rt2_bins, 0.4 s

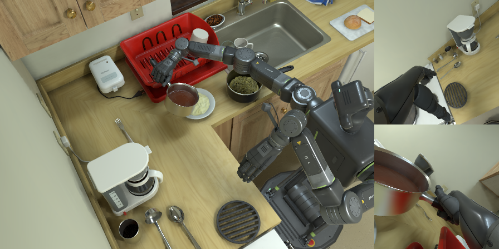R 490 -693 136, 62 16 -77, 68 39 63, 0, tips 54 100 78, 22 32 67, 5 35 70, -11 35 65, -28 39 63. L 435 -41 375, 0 0 -100, -100 0 0, 96, tips 15 12 123, 21 -106 124, 4 -106 125, -13 -107 122, -28 -104 102. Camera 840 324 1485, -22 -48 -85, -86 50 -6

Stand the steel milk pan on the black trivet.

0 128 128 128 128 128 128 255 128 128 128 128 128 128 128 128 128 128 128 128 128 128 128 128 128 128 128 128 128 0 128 128 128 128 128 128 128 128 128 128 128 128 128 128 128
